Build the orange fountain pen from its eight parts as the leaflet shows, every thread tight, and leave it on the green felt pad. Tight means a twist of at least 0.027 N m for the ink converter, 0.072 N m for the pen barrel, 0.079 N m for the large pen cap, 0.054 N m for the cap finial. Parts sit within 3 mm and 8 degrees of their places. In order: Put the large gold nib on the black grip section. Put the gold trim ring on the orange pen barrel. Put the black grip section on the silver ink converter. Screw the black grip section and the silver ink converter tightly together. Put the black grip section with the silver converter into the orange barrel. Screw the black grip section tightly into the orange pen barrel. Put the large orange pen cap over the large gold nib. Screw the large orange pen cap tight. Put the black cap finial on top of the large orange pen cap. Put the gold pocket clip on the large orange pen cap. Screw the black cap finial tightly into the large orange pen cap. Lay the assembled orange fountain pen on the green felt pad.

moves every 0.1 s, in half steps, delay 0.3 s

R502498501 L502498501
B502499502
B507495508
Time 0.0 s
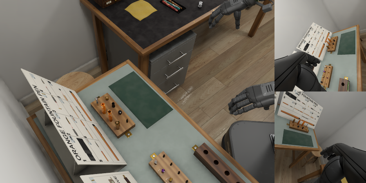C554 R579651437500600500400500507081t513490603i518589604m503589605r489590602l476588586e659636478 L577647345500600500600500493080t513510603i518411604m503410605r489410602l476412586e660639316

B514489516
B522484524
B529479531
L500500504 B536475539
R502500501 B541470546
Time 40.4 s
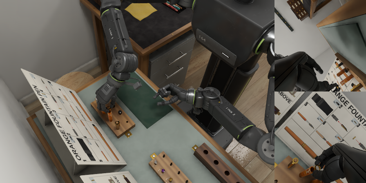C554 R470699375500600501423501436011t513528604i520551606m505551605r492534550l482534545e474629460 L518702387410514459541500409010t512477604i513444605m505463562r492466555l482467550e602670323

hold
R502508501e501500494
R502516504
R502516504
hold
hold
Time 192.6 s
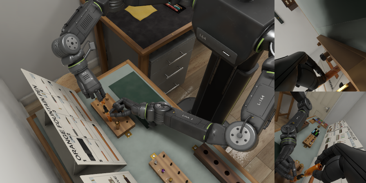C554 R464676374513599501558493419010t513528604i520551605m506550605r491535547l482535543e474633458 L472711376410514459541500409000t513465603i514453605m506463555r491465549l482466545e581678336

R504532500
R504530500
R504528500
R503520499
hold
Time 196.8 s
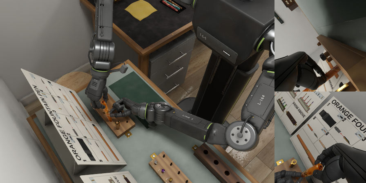C554 R466689375515599503443511419009t513529604i521551605m505551605r491536547l482535543e475617464 L472711376410514459541500409000t513465603i514453605m506463556r491465550l482466546e581678337

R501500498522644506500t502511497i499495499m500494498e561470369
R501498498518610505500t501504499i499498499m500498499
Rt500499500i500501500m500501500e541482431
R501498498501494503500i500502500m500502500
R500500500491430500500t500499500i500502500m500503500
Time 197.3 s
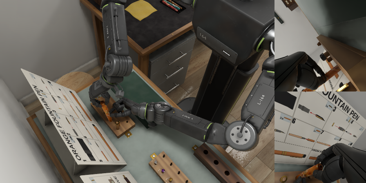C554 R466689374515599501401515502010t513528604i521550605m505550605r491536547l482535543e481613446 L472711376410514459541500409000t513465603i514453605m506463557r491465550l482466546e581678337

R499500502485384498500t500499500i500503500m500503500e455510596
R501500503480360498500t500496500i500505500m500506500r500500501l500500501
R502498501480352498500t500493500i500505500r500499503
R502498501478350499500r500497504l500498504e459542608
R502498501478352499500t500497500i499502500r500499505l500499503
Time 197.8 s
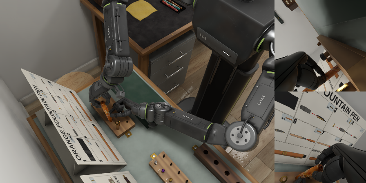C554 R466689374514599502403515482016t512525604i521554605m505554605r491536547l482535543e483610445 L472711376410514459541500409000t513465603i514453605m506464557r491465550l482466546e581678337

R498496499476358498500l501498503e469582574
R496496500476360498500r500499503l501499503
R493498501476360498500t500501500m500499500r500500504l501499503
R495498501476356498500t500506500i500495500m500495500r500500503
R497500501475354495500t500510500i500490500
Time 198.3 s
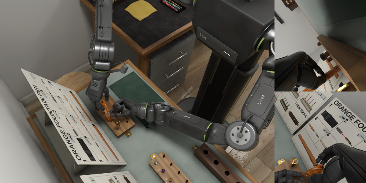C554 R467689374514599504462510408026t512520604i520558605m505558605r492534552l482533547e475619464 L472711376410514459541500409000t513465603i514453605m506464557r491465550l482466546e581678337

R503498499478380494500t500505500i500495500m500495500
Rt500504500i500495500m500495500
Rt500502499i500499499m500499499
R503500499497490498500t501508498i499496499m500497499r500500499l500501499 Lt500496498
R502500501504526500500t501514495i499494498m500496497r500500497l500500498
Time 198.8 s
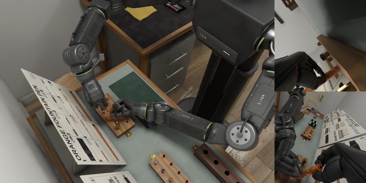C554 R466689374512599503548497412014t513526605i520552605m505553605r492534556l482532550e473638462 L472711376410514459541500409000t513465603i514453605m506464557r491465550l482466546e581678337

R500500500511572501500t501514495i499493498m500494497e491468548
R502500501515610502500t501514496i499493498l501500498 Lr500500501
R502500501517630503500m500494498r500500498l501500498e496416551 Ll501500501
R503498499515636502500r500500498 Lt500496499m500500501
R504498498515638502500r500500498l500500498
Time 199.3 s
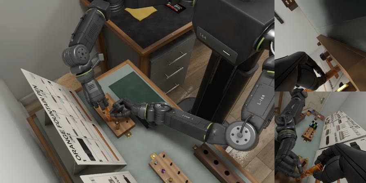C554 R466689374513599503538498408010t513528604i520550605m505551604r492534553l482533548e473639462 L472711376410514459541500409000t513465603i514453605m506464557r491465550l482466546e582678337

R504498498515640502500e522404462 L495500493
R502500497515642502500t502513495r500500498l500500498
R499500497516644504500e531438417
R498500499518646505500
R498500499519648506500t504512496r500501498l500501499
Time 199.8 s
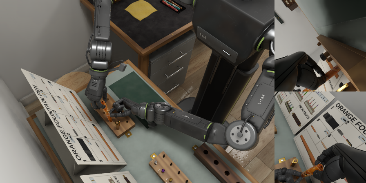C554 R466689375514599504451510413010t511528604i520550605m505552605r492534551l483533545e474622466 L472711376410514459541500409000t513465603i514453605m506464558r491465551l482467546e581678337

R500500500522648506500e552478373
R503500499520630505500t502507498i499496499m500496499r500500499e559476380
R504498498514592503500t499501500i500499500m500501500r500499501l500499501
R504498498505532503500t499500500i500501500
R503498499496462500500t499499500i500502500m500502500
